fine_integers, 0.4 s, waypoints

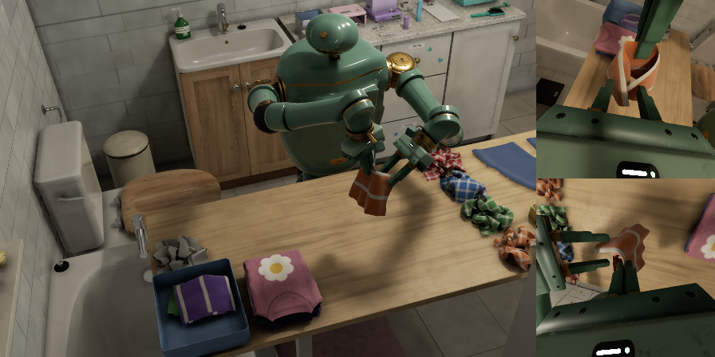R 591 -81 323, -1 20 -98, 38 -90 -19, 2. L 596 -25 284, 6 -77 -64, -100 -8 0, 42. Base. Camera 1690 -587 1243, -77 16 -62, 26 96 -7
59094,-8120,32328,-28807,-5703,-404,241,59573,-2456,28447,17787,-16378,8269,4195,0,0,0

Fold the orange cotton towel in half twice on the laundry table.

59192,-8116,32345,-28804,-5709,-405,411,59535,-1824,28447,17818,-16498,8210,4195,15,-1,0
